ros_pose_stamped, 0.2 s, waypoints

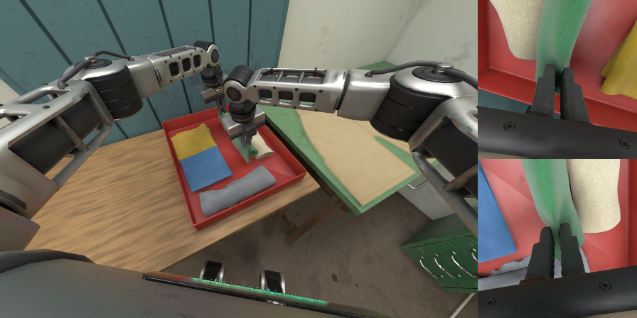R 478 37 896, 13 -9 -99, 56 -81 14, 9. L 643 151 895, 14 -12 -98, -56 81 -17, 8. Base. Head 8 52. Camera 114 10 1276, 61 9 -79, 14 -99 0
right_pose: {position: {x: 0.4781, y: 0.0374, z: 0.8959}, orientation: {x: 0.951, y: 0.299, z: 0.047, w: 0.060}}
right_gripper: {position: 0.0086}
left_pose: {position: {x: 0.6430, y: 0.1512, z: 0.8954}, orientation: {x: -0.297, y: 0.950, z: -0.077, w: 0.049}}
left_gripper: {position: 0.0080}
base: {forward: 0.0000, left: 0.0000, turn_left: 0.000}
head: {pan: 0.139, tilt: 0.908}

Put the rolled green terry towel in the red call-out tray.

right_pose: {position: {x: 0.4830, y: 0.0293, z: 0.8866}, orientation: {x: 0.951, y: 0.299, z: 0.049, w: 0.058}}
right_gripper: {position: 0.0064}
left_pose: {position: {x: 0.6488, y: 0.1450, z: 0.8848}, orientation: {x: -0.295, y: 0.951, z: -0.077, w: 0.050}}
left_gripper: {position: 0.0052}
base: {forward: 0.0000, left: 0.0000, turn_left: 0.001}
